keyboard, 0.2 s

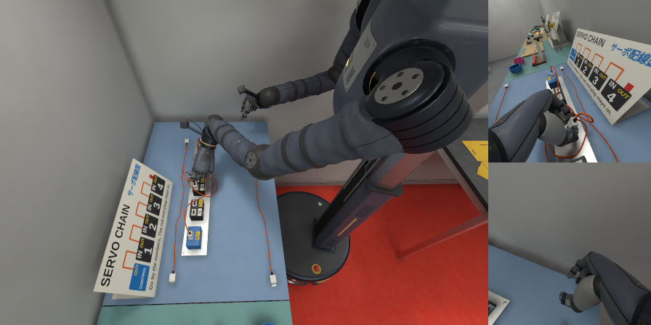R 9 701 787, -41 91 -1, -3 0 100, 17, tips 15 25 124, 15 69 126, 6 43 74, -10 40 66, -21 39 59. L -184 754 486, -41 91 -2, -3 1 100, 6, tips 15 -32 124, 16 -61 126, 6 -45 64, -10 -43 56, -22 -42 51. Base. Camera 1560, 2 81 59, 100 -2 0

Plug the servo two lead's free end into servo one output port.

L> f2 w1 x6 thumb 1 -6 -2 index 1 6 -3 ring 0 1 1
